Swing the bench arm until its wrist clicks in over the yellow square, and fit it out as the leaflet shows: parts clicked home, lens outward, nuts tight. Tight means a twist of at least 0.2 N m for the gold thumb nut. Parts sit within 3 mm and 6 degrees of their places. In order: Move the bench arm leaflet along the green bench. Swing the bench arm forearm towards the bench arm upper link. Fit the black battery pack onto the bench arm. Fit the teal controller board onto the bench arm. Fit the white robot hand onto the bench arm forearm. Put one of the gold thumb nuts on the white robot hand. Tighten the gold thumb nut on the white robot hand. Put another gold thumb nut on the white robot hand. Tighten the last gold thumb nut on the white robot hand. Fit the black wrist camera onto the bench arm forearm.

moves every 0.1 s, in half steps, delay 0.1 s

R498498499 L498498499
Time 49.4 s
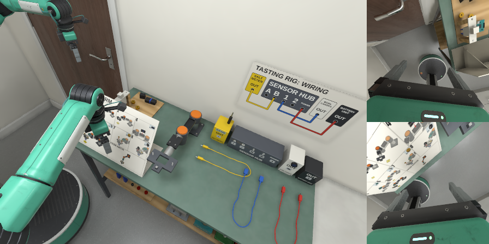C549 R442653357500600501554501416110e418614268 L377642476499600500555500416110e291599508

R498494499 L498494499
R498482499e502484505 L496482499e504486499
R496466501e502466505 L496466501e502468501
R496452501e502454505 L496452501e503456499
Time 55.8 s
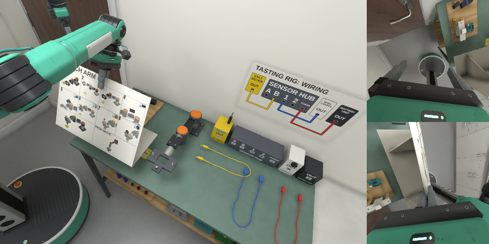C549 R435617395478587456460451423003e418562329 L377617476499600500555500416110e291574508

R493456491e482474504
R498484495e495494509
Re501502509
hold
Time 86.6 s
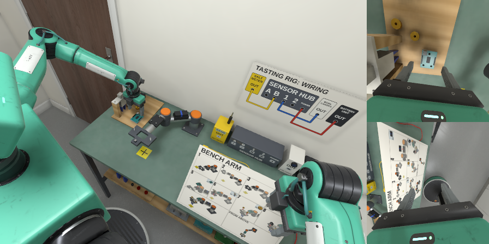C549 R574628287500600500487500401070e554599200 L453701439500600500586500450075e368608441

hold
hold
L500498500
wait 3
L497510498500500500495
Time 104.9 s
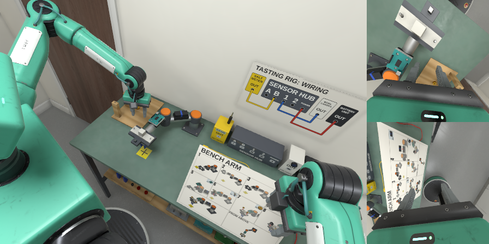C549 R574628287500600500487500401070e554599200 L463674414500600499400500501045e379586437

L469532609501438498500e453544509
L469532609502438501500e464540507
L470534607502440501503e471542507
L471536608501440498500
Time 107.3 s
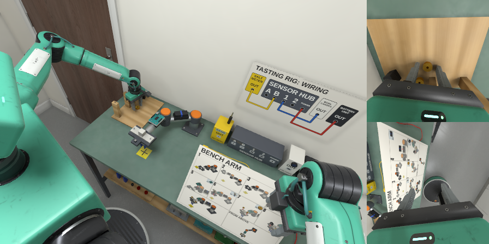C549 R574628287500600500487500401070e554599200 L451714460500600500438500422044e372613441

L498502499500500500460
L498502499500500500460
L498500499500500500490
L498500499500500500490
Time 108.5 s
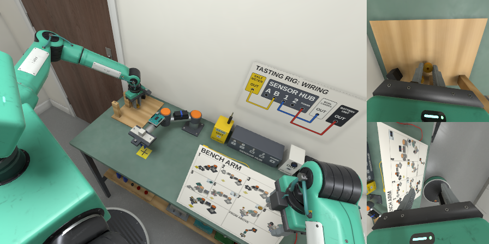C549 R574628287500600500487500401070e554599200 L451707460500600500438500422025e369608441

L524398432500510500500
L531420410500514500500
L538434396500516500500
L540442390499516502500e539466499
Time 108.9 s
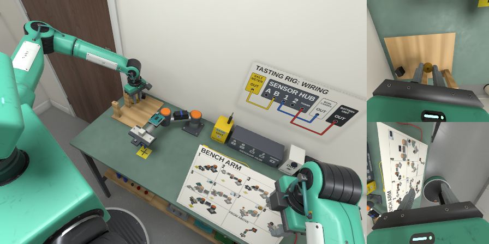C549 R574628287500600500487500401070e554599200 L456687444500600501432501427025e370600440

L538446388499516502500e547464498
L539446387498516499500e551462495
L538446388498516499500
L537444390497516501500
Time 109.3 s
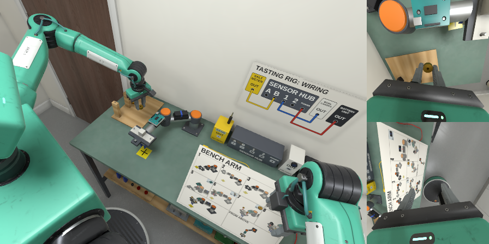C549 R574628287500600500487500401070e554599200 L465675421500600501423501436025e380592439

L538446388497516501500
L540446390500516500500
L539448387500516500500e581460479
L538458388498516499500e584464474
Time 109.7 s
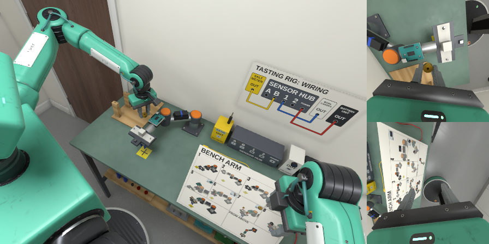C549 R574628287500600500487500401070e554599200 L473665401500600501417500444025e391586437

L530498407498514499500e579486478
L522536431498512499500
L511558462
L503558485
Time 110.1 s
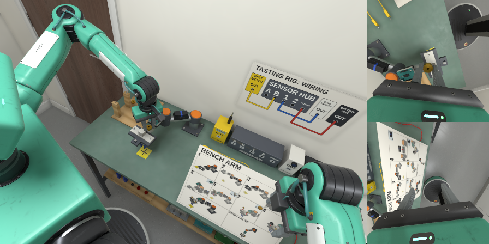C549 R574628287500600500487500401070e554599200 L481666380500600500411500453025e410584432

L497536498
L496510499
hold
hold
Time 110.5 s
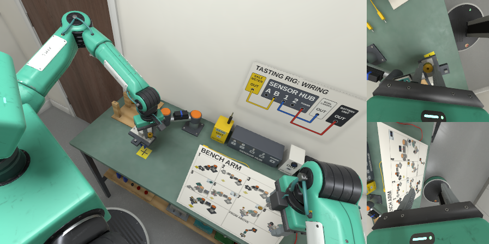C549 R574628287500600500487500401070e554599200 L481672379500600500412500453025e412586433

L499504502
L501508503
L501508503
L499506502
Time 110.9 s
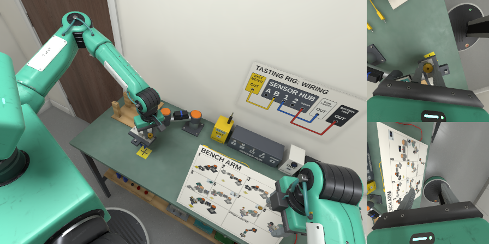C549 R574628287500600500487500401070e554599200 L481673379500600500412500453025e412587433

L496504499
L496504499
L497504501
L497506501
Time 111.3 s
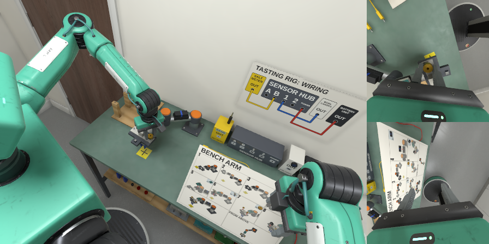C549 R574628287500600500487500401070e554599200 L481675379500600500412500453025e413588433

L498508499
L497510498
L496508499
L497502501
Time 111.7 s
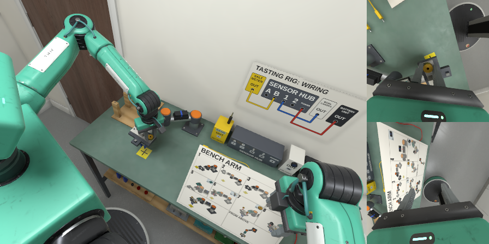C549 R574628287500600500487500401070e554599200 L481676379500600500412500453025e413589433

hold
hold
L497502501500550500500
L497502501502598501500e503512502
L497502501502618501500
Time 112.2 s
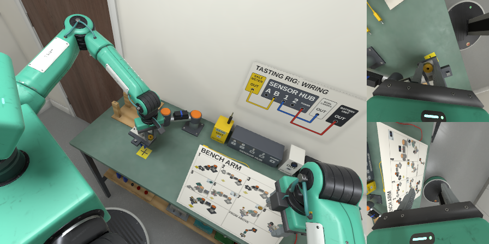C549 R574628287500600500487500401070e554599200 L481676379500600500403500476025e413590433

L497502501502618501500
L497502501500620500500e501512503
L496502499500620500500
L496502499501622498500
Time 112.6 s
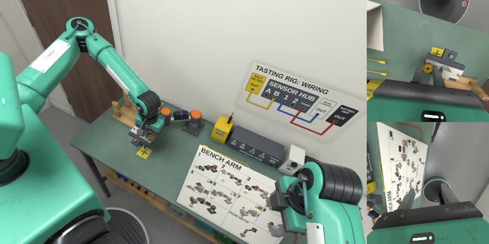C549 R574628287500600500487500401070e554599200 L482676379500600500419500558025e413592434

L496502499501622498500e498512503
L496502499502622501500
L496502499502622501500
L496502499500620500500
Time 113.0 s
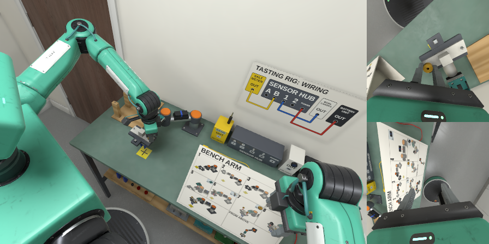C549 R574628287500600500487500401070e554599200 L481677379500600500493500600025e412595435

L496502499500620500500e502510501
L496502499503620499500
L496502499503622499500
L496502499502620501500e501510503
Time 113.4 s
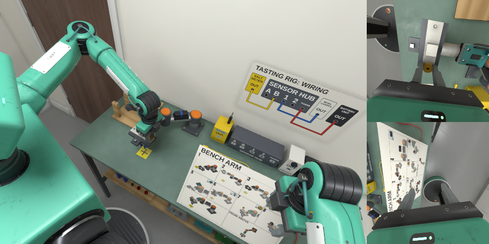C549 R574628287500600500487500401070e554599200 L481677379500600500572500569025e412597435

L496502499500620500500
L496502499500620500500
L496502502502622501500e502508501
L496502502502622501500
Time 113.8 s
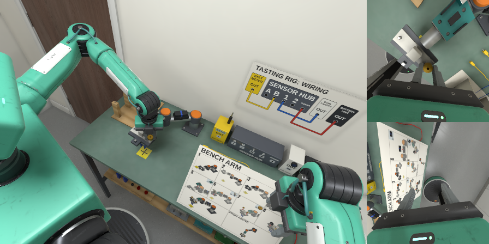C549 R574628287500600500487500401070e554599200 L481677379500600500599500489025e412598436

L496502502502622501500
L497502501502620501500e501508503
L497502501501618498500
L497502501501620498500e499504502
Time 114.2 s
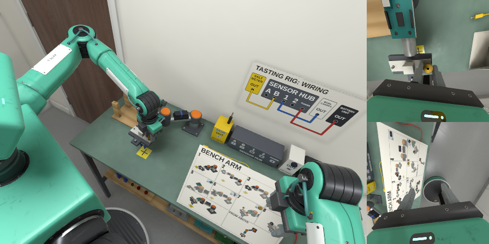C549 R574628287500600500487500401070e554599200 L481677379500600500554500416025e411600436

L496502502502622501500
L497502501502622501500
L497502501503610499500e502508501
L497500501501570498500
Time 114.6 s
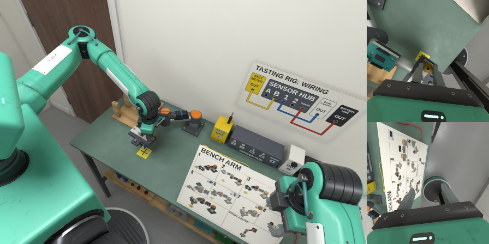C549 R574628287500600500487500401070e554599200 L481677379500600500470499405025e411601436

hold
L497500501500506500500
hold
hold
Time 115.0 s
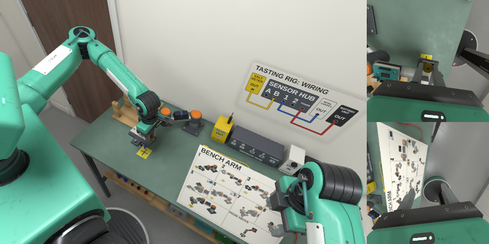C549 R574628287500600500487500401070e554599200 L481677379500600500451500413025e411601436

L497500501500450500510
L497500501500400500507e504494498
L497500501500380500500
L498498499500380500500
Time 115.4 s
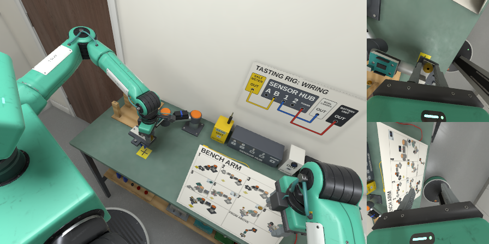C549 R574628287500600500487500401070e554599200 L481677379500600500495500400032e412600436

L498498499498380499500e501494498
L497498501498378499500
L496498499498376499500
L496500499498378499500e501492498
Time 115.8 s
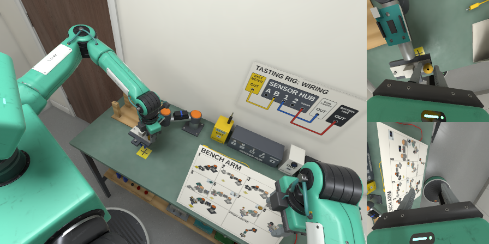C549 R574628287500600500487500401070e554599200 L481677379500600500575500433032e412599436

L497500501498378499500
L497498501500378500500
L498498499500378500500e503494499
L498498499498380499500
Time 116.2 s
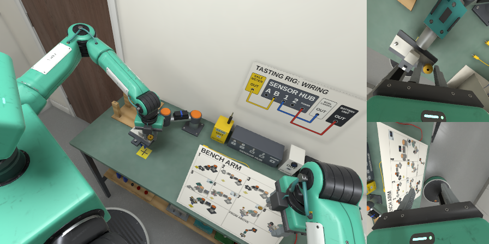C549 R574628287500600500487500401070e554599200 L481677379500600500599500517032e412597435

L497498498498378499500e501492498
L496500499498378499500
L497498501498380499500e502490497
L497500501500378500500
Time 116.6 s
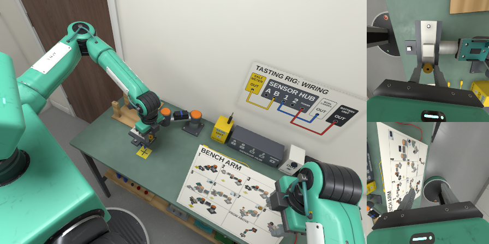C549 R574628287500600500487500401070e554599200 L481677379500600500548500588032e412596435

L497498501500378500500
L497498501498378499500e502492497
L497498501498380499500
L496498499500378500500
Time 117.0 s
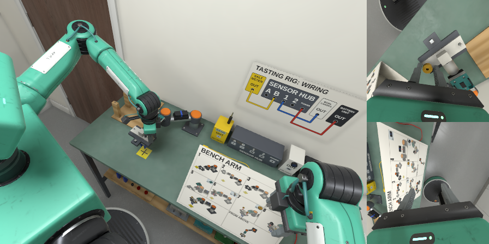C549 R574628287500600500487500401070e554599200 L481677379500600500462500592032e412594434

L496500499500378500500e505488496
L498500499498378499500
L498498499498380499500
L496498499500380500500e505488496
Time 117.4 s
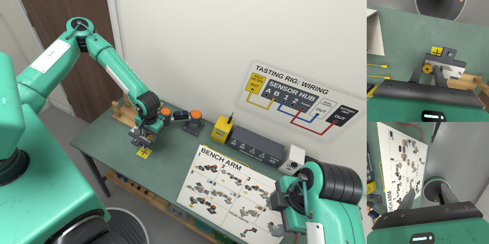C549 R574628287500600500487500401070e554599200 L481677379500600500404500528032e413592434

L496498499500378500500
L497498501498394499468
L497498501498474499500e502498497
L497498501500562500500
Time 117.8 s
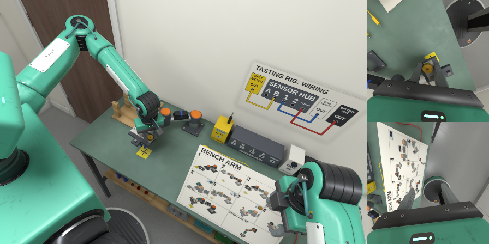C549 R574628287500600500487500401070e554599200 L481677379500600500412500453025e413589433

L497498501502604501500
L497498501502614501500
L497498501500614500500e502510501
L497498501500612500500
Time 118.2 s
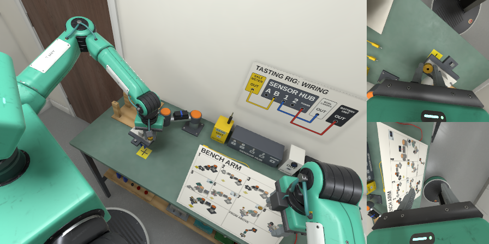C549 R574628287500600500487500401070e554599200 L481677379500600500403500525024e413592434

L496498499501612498500
L496498499501612498500
L496498499502612501500e501510503
L498498499502614501500
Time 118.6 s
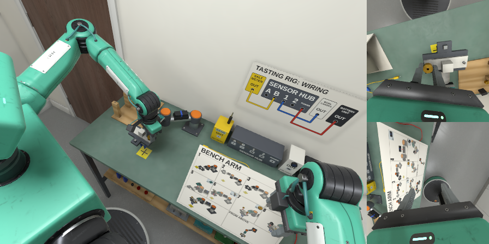C549 R574628287500600500487500401070e554599200 L481677379500600500453500588024e412594435

L498498499500614500500e502506501
L497498501501614498500
L497498501501612498500
L497498501502612501500
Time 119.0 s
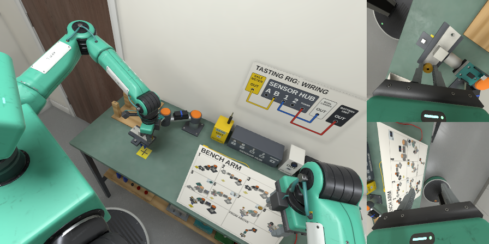C549 R574628287500600500487500401070e554599200 L481677379500600500533500594024e412596435

L497498501502614501500e502504501
L497498501501614498500
L497498501501614498500
L497498501501614498500e499506502
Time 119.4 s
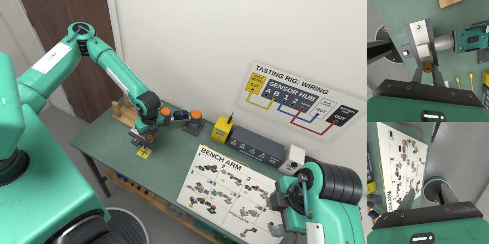C549 R574628287500600500487500401070e554599200 L481677379500600500588500548024e412597435

L497498501501614498500
L497500501503614499500
L497498501503612499500e503504499
L497498501500612500500
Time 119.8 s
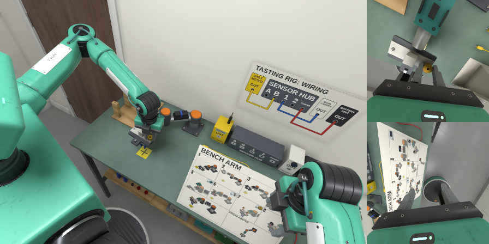C549 R574628287500600500487500401070e554599200 L481677379500600500590500457024e412599436

L497498501500612500500
L497498501503614499500e502508501
L497498501503614499500
L497498501500612500500e504500498
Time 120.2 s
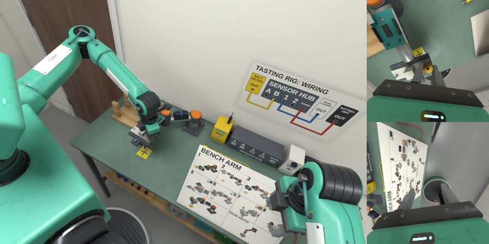C549 R574628287500600500487500401070e554599200 L481677379500600500529500404024e412601436

L497498501500614500500
L497498501503604499500
L498498499501566498500
L498498499500524500500
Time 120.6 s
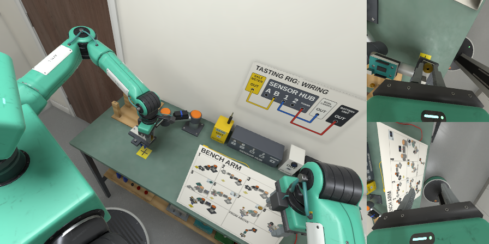C549 R574628287500600500487500401070e554599200 L481677379500600500454500411024e412601436

hold
hold
L497498501500454500510
L497498501500408500508e500492500
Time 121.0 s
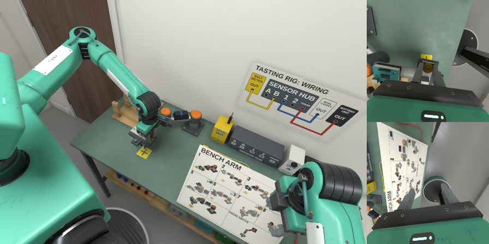C549 R574628287500600500487500401070e554599200 L481677379500600500450500414024e412601436

L497498501500388500500
L496500499500386500500
L496500499498386499500e501496498
L497498501498388499500
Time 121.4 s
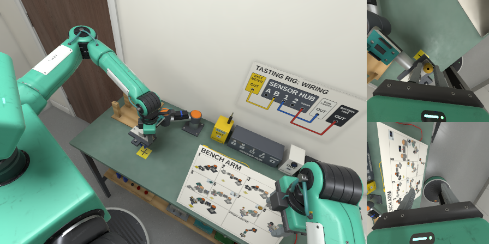C549 R574628287500600500487500401070e554599200 L481677379499600500532500405032e412600436

L497498501498388499500
L496500499500388500500e504498498
L498498499500386500500
L498498499498388499500e501492498
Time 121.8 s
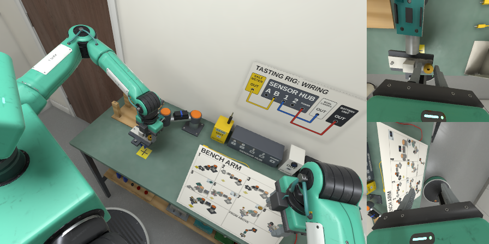C549 R574628287500600500487500401070e554599200 L481677379500600500591500460032e412599436

L497498501498386499500
L496498499498386499500
L496498499500386500500e505492496
L497498501500388500500
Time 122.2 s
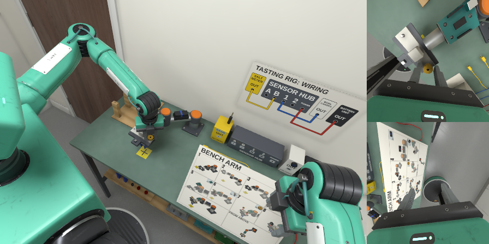C549 R574628287500600500487500401070e554599200 L481677379500600500591500541032e412597435

L498498499498386499500
L498500499498388499500e500494500
L496500499500388500500
L497498501500386500500
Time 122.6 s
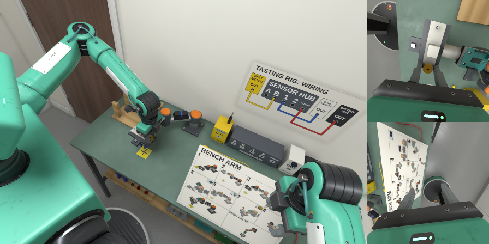C549 R574628287500600500487500401070e554599200 L481677379500600500532500595032e412596435

L497498501500386500500e501490498
L497498501498388499500
L498498499498388499500
L496498499500388500500e505490496
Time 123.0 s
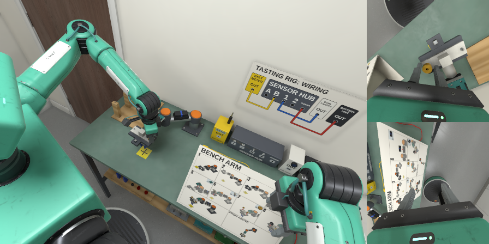C549 R574628287500600500487500401070e554599200 L481677379500600500450500587032e412594435

L496498499500388500500
L498500499500386500500
L498500499500386500500e504490498
L497498501498386499500
